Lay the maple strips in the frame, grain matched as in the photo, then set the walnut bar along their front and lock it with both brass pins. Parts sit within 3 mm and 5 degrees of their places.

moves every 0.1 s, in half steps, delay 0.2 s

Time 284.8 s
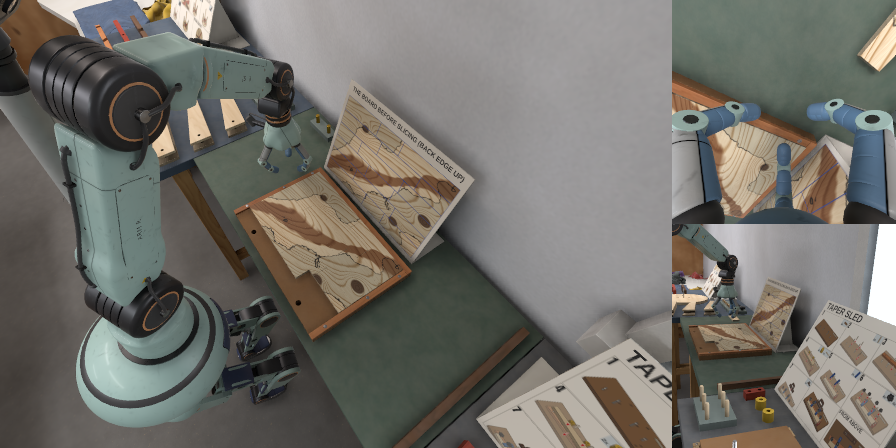C557 R466659409500600500584500554058t500463639i532518638m468518638e434561340

R483506621
R483512613500500503500
R486526590
R491538561
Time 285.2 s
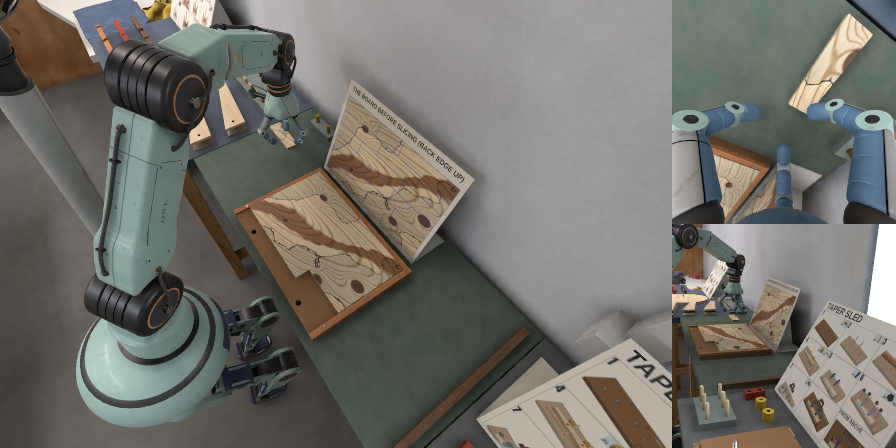C557 R462660435496600498584504554058t500463639i532518638m468518638e437574360

R495538530
R498530510
R501518501
hold
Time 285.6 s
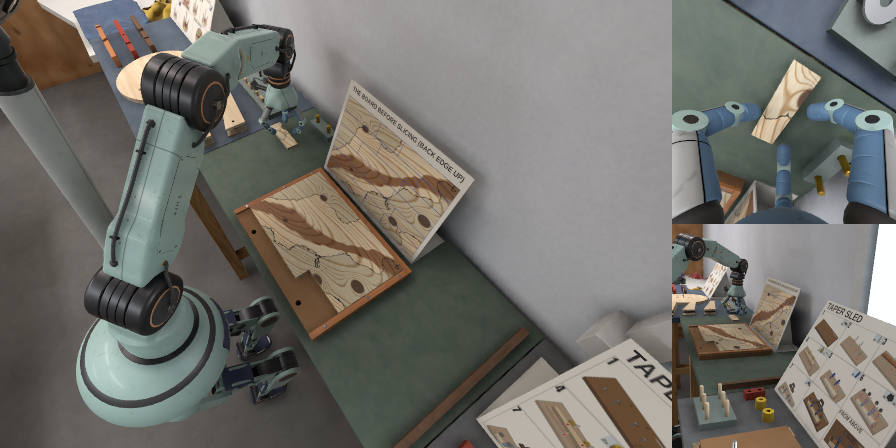C557 R460667446496600497584505554058t500463639i532518638m468518638e437582368

hold
hold
hold
R499504499
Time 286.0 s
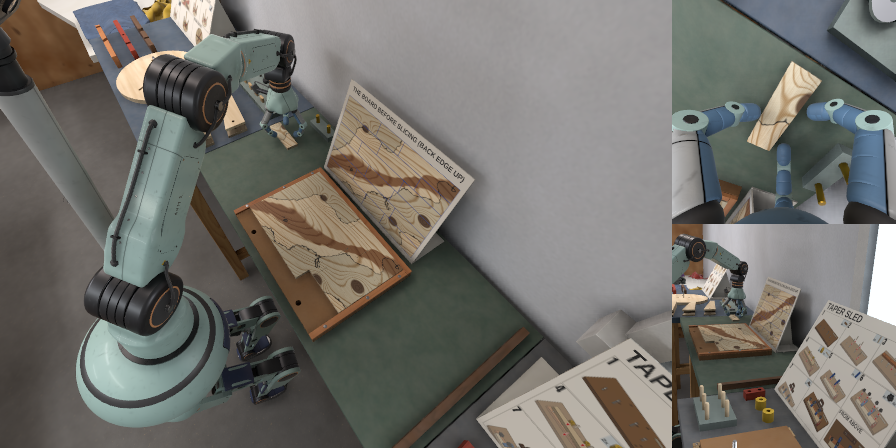C557 R460669447496600498584505554058t500463639i532518638m468518638e437582368

R499510499500502500500
R500514500
R501516501
R500512500
R500508500
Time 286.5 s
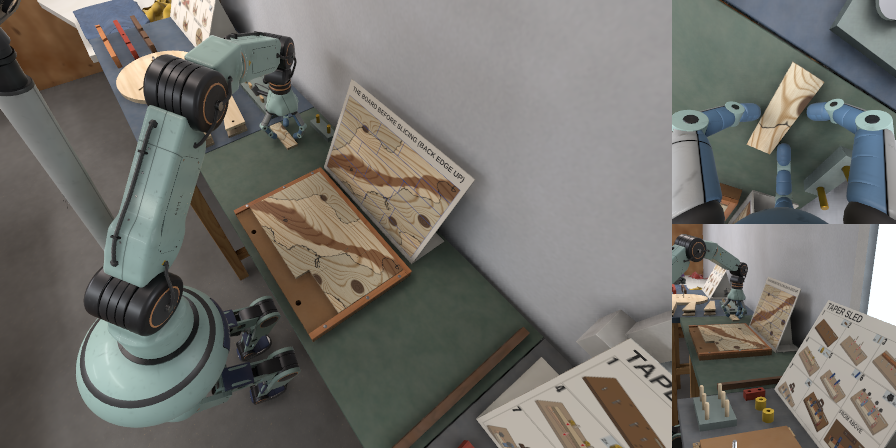C557 R460671446496600498585505553058t500463639i532518638m468518638e438583369

hold
hold
R500506500t500503498i495497495m505497495
R499510499t500510496i499500500m501499500
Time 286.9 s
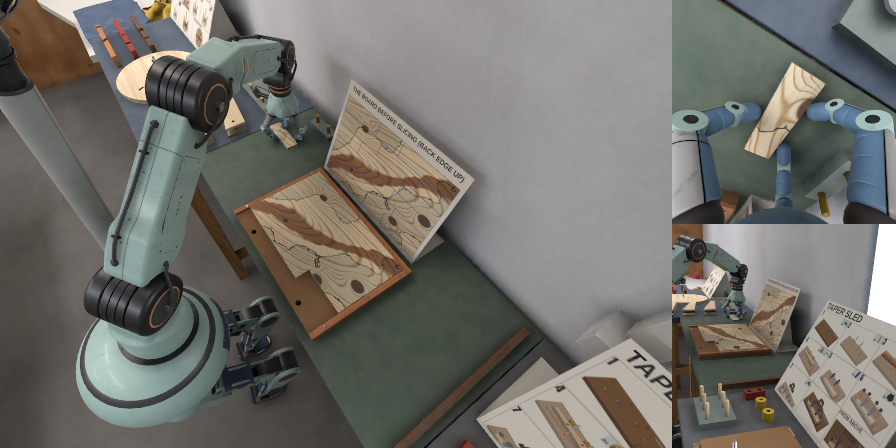C557 R460672447496600498585504553058t500463639i532518638m468518638e438583369

R499512499t500504498i496498499m504498499
R500510500t500504498i495497499m505497499
hold
hold
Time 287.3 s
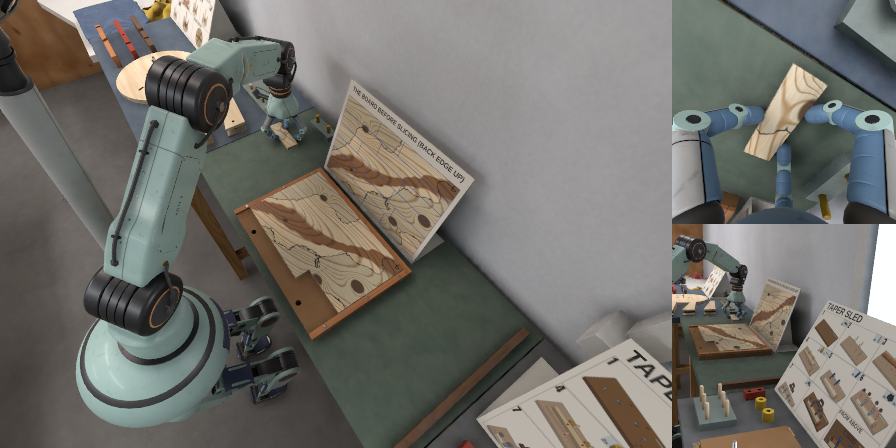C557 R460673446496600499585504553049t500467636i528516635m472516635e438583369

Rt500504498i497498499m503498499
Rt500505497
R499504499t500508495i495497496m505496496
R499502499i496496497m504496497
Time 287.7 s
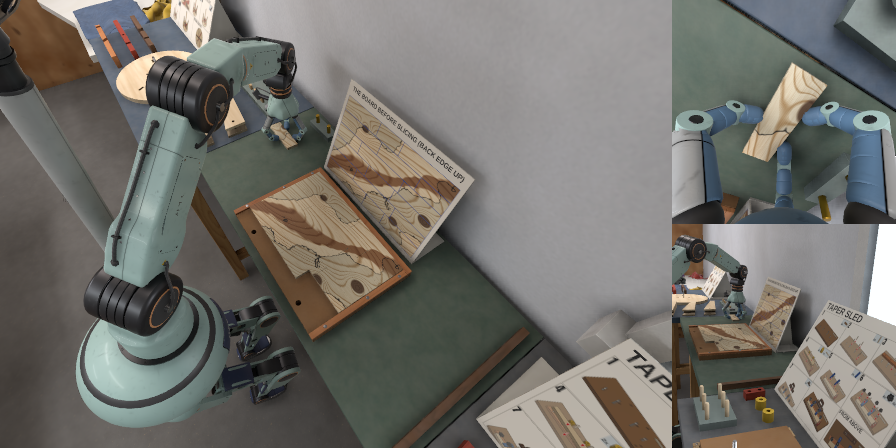C557 R460673446496600498585504553046t500467635i526515634m474515634e438583369

R499496501
R500488503t500506497i497496498m504496498
R500482500
R500478500
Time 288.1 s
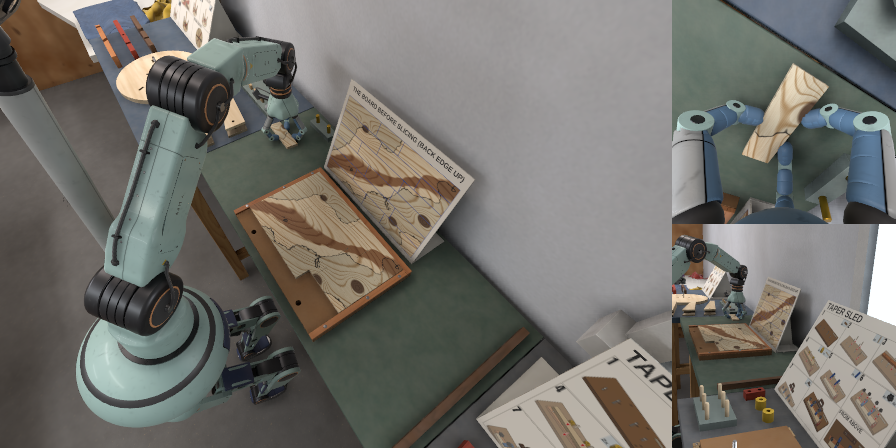C557 R460672447496600498585505553043t500468633i524516632m476516632e438583369

R500474500
R500476500
R500484500
hold
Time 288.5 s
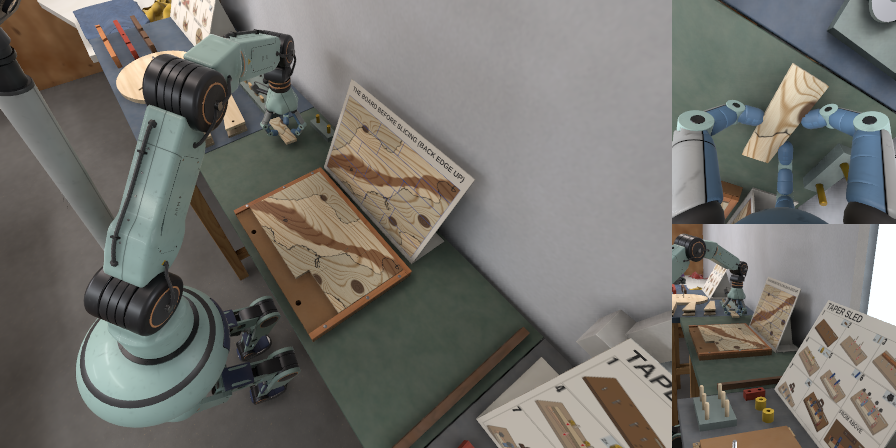C557 R460667447496600498585505553043t500468633i524515632m477516632e437581368

hold
hold
R502488493
R503478483
R508474454
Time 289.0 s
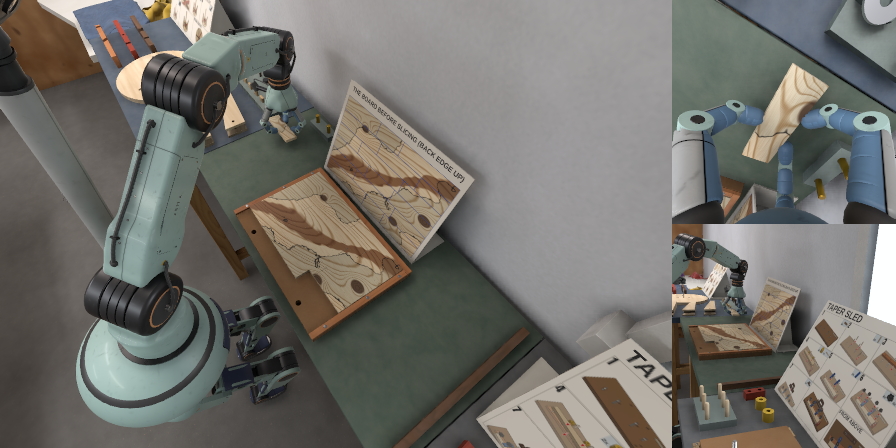C557 R460667446496600498585505553043t500468633i524515632m477516632e437581367

R515476423
R520484396
R523494382499498499500
R526500376496498498500
